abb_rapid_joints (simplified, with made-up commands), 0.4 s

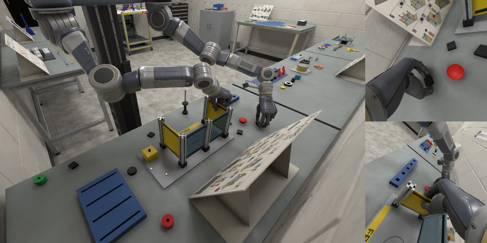R joints -11 67 -71 50 88 -55 -41, 486 221 139, -2 10 -100, 1 100 10, 0, tips 14 39 124, 23 53 126, 6 54 125, -10 43 56, -22 42 51. L joints 42 60 -44 19 77 -64 -80, 604 440 16, 0 0 -100, -79 61 0, 36, tips 15 -21 124, 23 -72 125, 6 -72 125, -10 -40 66, -22 -39 60. Torso joints 632. Base. Camera 875 -306 568, -60 50 -63, 64 77 0
T_ROB_R: MoveAbsJ [-11.1,67.5,-71.0,49.8,88.1,-54.6,-41.0], v10, fine, tool0;
T_ROB_R: g_MoveTo 0.0;
T_ROB_R: Set_thumb [14.4,39.5,124.3];
T_ROB_R: Set_index [23.0,53.3,125.6];
T_ROB_R: Set_middle [6.0,53.7,124.9];
T_ROB_R: Set_ring [-9.9,43.1,56.1];
T_ROB_R: Set_little [-22.0,42.2,50.8];
T_ROB_L: MoveAbsJ [42.4,60.1,-44.0,19.3,76.7,-63.6,-80.5], v10, fine, tool0;
T_ROB_L: g_MoveTo 36.3;
T_ROB_L: Set_thumb [14.8,-21.1,124.3];
T_ROB_L: Set_index [23.4,-72.4,125.0];
T_ROB_L: Set_middle [6.2,-72.5,124.8];
T_ROB_L: Set_ring [-9.7,-39.9,65.9];
T_ROB_L: Set_little [-21.5,-39.1,60.0];
Set_torso [631.8];
Set_base [0.0,0.0,0.0];

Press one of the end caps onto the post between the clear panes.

T_ROB_R: MoveAbsJ [-11.3,67.4,-70.9,49.2,88.2,-54.6,-41.4], v10, fine, tool0;
T_ROB_R: Set_thumb [14.4,38.4,124.3];
T_ROB_R: Set_index [23.1,54.4,125.7];
T_ROB_R: Set_middle [6.2,54.8,124.9];
T_ROB_R: Set_ring [-10.0,43.3,56.1];
T_ROB_R: Set_little [-21.6,42.2,50.7];
T_ROB_L: MoveAbsJ [42.1,60.2,-43.8,18.6,76.9,-63.4,-80.9], v10, fine, tool0;
T_ROB_L: g_MoveTo 26.4;
T_ROB_L: Set_thumb [14.8,-26.1,124.3];
T_ROB_L: Set_index [23.4,-68.4,125.0];
T_ROB_L: Set_middle [6.3,-68.5,124.8];
T_ROB_L: Set_ring [-9.9,-40.1,65.5];
T_ROB_L: Set_little [-20.5,-39.1,59.3];
Set_base [-0.3,0.1,0.0];
